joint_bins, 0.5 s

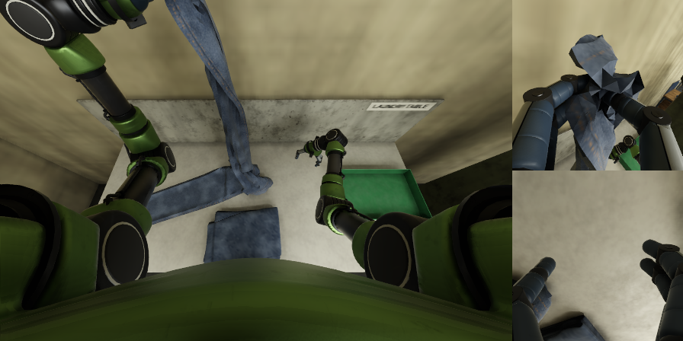R joints 15 19 72 40 -88 94, 591 -287 143, 0 0 -100, -35 -94 0, 99, tips 0 -59 146, 12 58 147, -12 57 147. L joints 19 48 124 101 -84 92, 577 149 859, 74 -67 -2, -65 -73 23, 0, tips 0 8 142, 12 -11 145, -12 -8 144. Torso joints 819. Base. Head 0 63. Camera 99 0 984, 45 0 -89, 0 -100 0

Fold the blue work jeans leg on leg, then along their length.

128 128 128 128 128 128 201 128 128 128 128 128 128 128 128 128 116 167 98 150 140 107 0 128 128 128 128 128 128 128 128 128 128 128 128 128 128 128
